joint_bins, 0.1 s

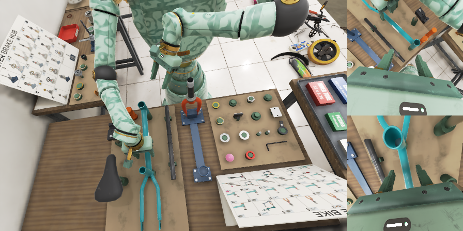R joints 48 22 -37 73 68 -107 59, 583 -232 109, 17 0 -99, 1 -100 0, 56. L joints 98 5 -100 123 74 -81 97, 344 -118 290, 34 -46 -82, -80 -60 0, 59. Torso joints 321. Base. Camera 746 -36 787, -44 -7 -90, 10 99 -13

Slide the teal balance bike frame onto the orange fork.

128 128 128 128 128 128 128 130 120 116 123 114 123 128 131 136 128 128 128 128
